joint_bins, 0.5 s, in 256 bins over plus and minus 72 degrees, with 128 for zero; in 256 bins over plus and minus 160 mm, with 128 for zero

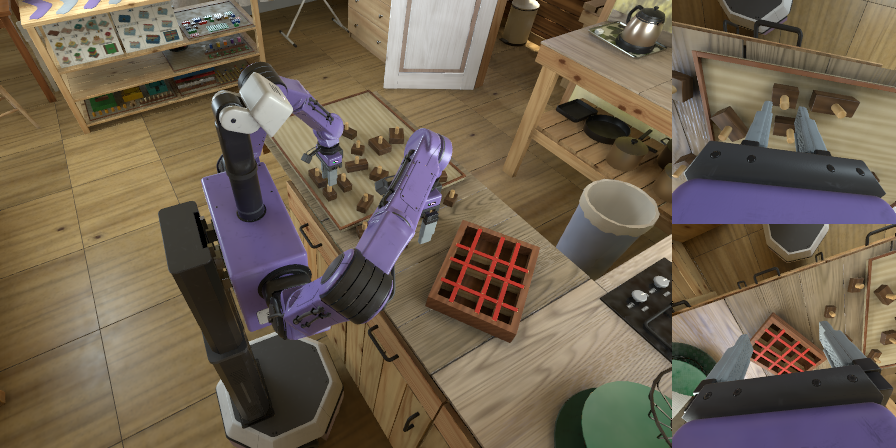R joints 170 31 41 106 4 -107 77, 391 -161 336, 0 0 -100, 0 100 0, 94. L joints 168 -14 -14 135 39 -46 -15, 361 295 101, 0 0 -100, -10 100 0, 34. Torso joints 760. Base. Camera -23 -688 1067, 25 61 -75, 92 -39 0

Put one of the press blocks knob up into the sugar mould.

128 128 128 128 128 128 128 255 128 128 129 129 128 130 128 92 129 128 128 128
